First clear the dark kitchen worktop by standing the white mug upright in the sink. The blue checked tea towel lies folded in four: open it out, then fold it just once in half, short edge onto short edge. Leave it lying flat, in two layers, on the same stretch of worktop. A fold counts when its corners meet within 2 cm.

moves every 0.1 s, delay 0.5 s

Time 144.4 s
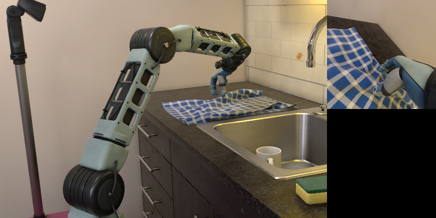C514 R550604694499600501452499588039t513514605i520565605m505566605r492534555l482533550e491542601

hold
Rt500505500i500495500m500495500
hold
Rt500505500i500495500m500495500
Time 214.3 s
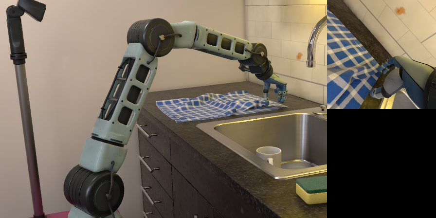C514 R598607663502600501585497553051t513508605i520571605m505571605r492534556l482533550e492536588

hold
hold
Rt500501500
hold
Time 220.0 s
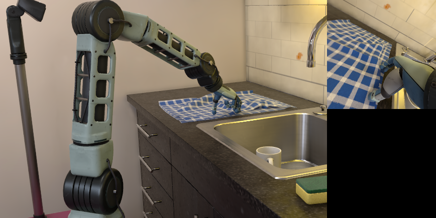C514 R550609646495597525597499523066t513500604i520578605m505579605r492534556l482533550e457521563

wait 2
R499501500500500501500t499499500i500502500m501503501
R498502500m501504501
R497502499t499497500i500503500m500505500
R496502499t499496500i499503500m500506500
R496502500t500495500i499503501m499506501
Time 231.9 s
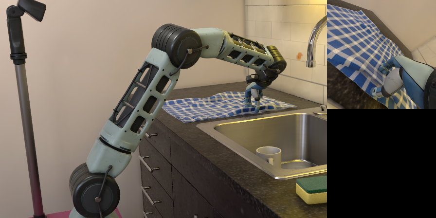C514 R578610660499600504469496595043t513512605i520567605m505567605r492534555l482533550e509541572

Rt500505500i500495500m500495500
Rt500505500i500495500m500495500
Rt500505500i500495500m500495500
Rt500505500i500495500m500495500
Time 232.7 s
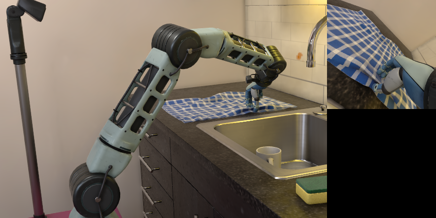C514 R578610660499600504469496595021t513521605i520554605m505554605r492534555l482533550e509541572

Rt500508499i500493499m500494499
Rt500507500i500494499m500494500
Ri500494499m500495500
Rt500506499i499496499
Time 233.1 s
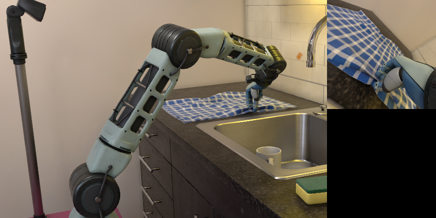C514 R578610660499600504469496595010t513525605i520548606m505548606r492534555l482533550e509541572

Rt500511497i498495498m500495497
Rt501516495i497493497m499493496r500500498l500500498
Rt501518493i496491496m499492495
R499498500496500499500r500500497
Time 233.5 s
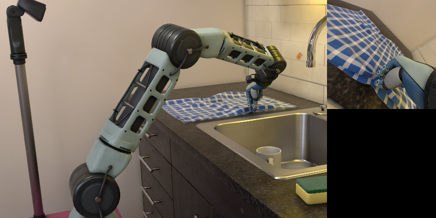C514 R578610660499600504469496595000t513529606i521542606m505542606r492534555l482533550e509541572

R498494500489500497500t501518494l501500498
R498492501485500495500r500500498
R499491501484500495500r500500498l500500498
R499493501483500495500r499500498l500500498
R499494501484500494500r499500498
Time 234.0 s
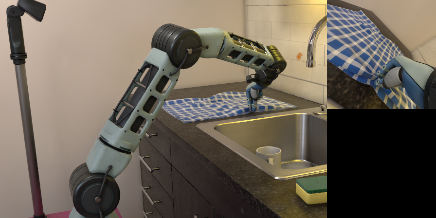C514 R578610660499600503469497595000t513530606i521542605m507542606r492534554l482533548e509541572

R499494501483500494500m497492496r500500498l500501498
R499495500483500495500r500501498
R499497500488500496500
R499497500494500498500r500501499l500501499
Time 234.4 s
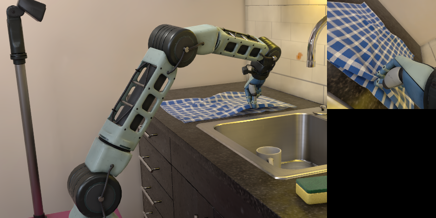C514 R578607660507597478470523592000t513530606i520542605m507542606r492534551l482533545e506541580

R499498499498500499500r500501499
R499499500
Rr500501499
hold
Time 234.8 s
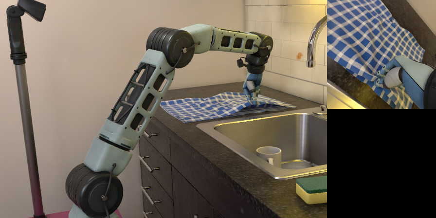C514 R578605660513590458472544585000t512530606i520542605m504542606r492534548l482534544e505543587

hold
Rr499501500
hold
Rt502515495i499494498m501494497
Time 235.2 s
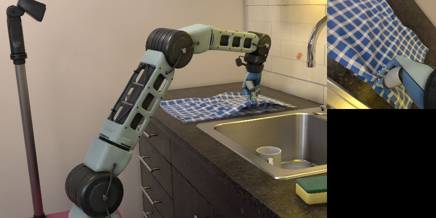C514 R578605660515588455473547584000t512530606i520542605m504542606r491536547l482535543e504544589

Rt501505497i500503500m501504498r500500501l501499502
Rt500494499i500512501m501513500r500499504l500499504
Rt500491499i500515501m500515500r500498507l500499504
Rt500490500i500514499m500512500
Rt500495500i500507499m500505500l501499503
Rr500500502
Rt500501500i500499500m500499500
R499493500t500492500i500508500m500507500l500500501
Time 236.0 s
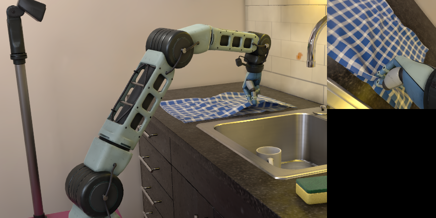C514 R578605660515588455473547584008t513528604i520548607m505550605r491535550l482534546e504544589

R499484500501500500500t500490500i500510500m500510500
R497474498504503501500
R496465494508506502500t500499500i500501500m500501500
R492464485510508502500t500495500i500505500m500505500
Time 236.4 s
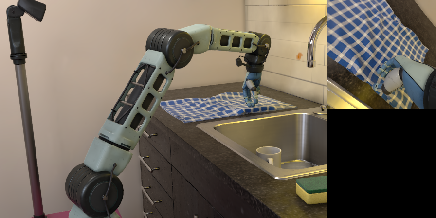C514 R578605660515588455473547584024t513521605i520557606m505558605r491534555l482533549e504544589

R486469473510510502500t500487500i500513500m500513500
R481476463509512501500t500480499i500521499m500521499
R477483455508512500500t500482498i499517498m500518499
R476488452506511499500
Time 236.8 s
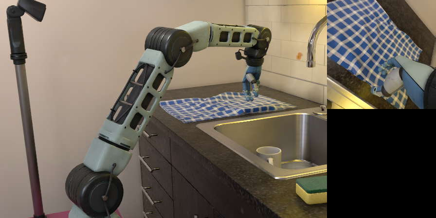C514 R577595659511591460476541588041t513513605i520566606m505567606r491534555l482533550e503541586

R476489452506512499500t500495499i500503499m500504500
R476490453506512499500
R475489452506511499500
R474488451506512499500
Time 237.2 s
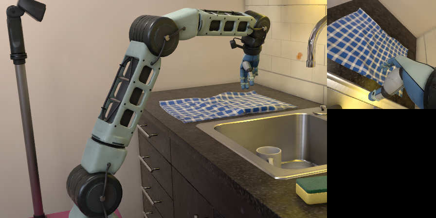C514 R569585644504596472491528595079t512495604i520586605m506586605r491534555l482533550e489530571

R475489453506512500500
R474489452506511500500
R475489452505511499500
R475489452505512499500
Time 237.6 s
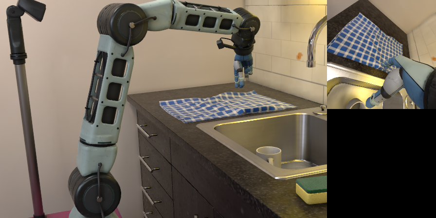C514 R559580623502598481508519598081t512490603i520589604m506590605r491534555l482533550e467521557

R474489451506512499500
R474489452506512499500e456504486
R475489453505511500500
R481492464504508500500
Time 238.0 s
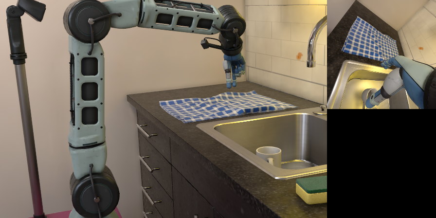C514 R550577605500599489523511597081t512490603i520589604m506590605r491534555l482533550e451519551

R491496485
R498499498500501500500
R500499501
hold
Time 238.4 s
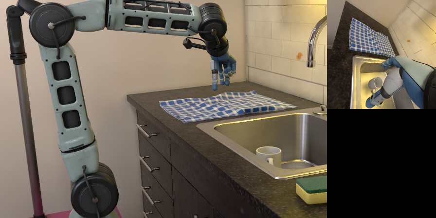C514 R539572584500600498541502591081t512490603i520589604m506590605r491534555l482533550e430520544

hold
hold
hold
hold
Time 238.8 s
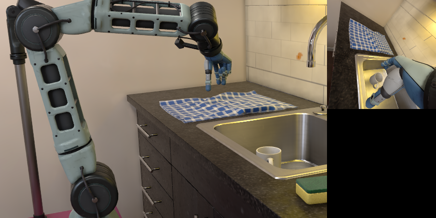C514 R536571577500600500546500589081t512490603i520589604m506590605r491534555l482533550e423521542

hold
hold
hold
hold
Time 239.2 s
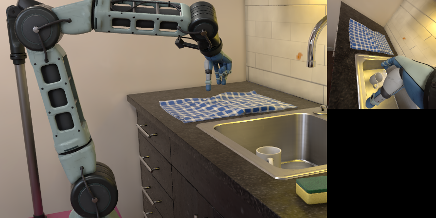C514 R536571577500600500546500589081t512490603i520589604m506590605r491534555l482533550e423521542

hold
hold
hold
hold
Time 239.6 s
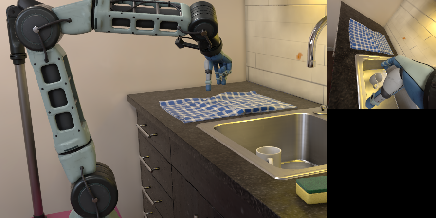C514 R536571577500600500546500589081t512490603i520589604m506590605r491534555l482533550e423521542

hold
hold
hold
hold
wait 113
done
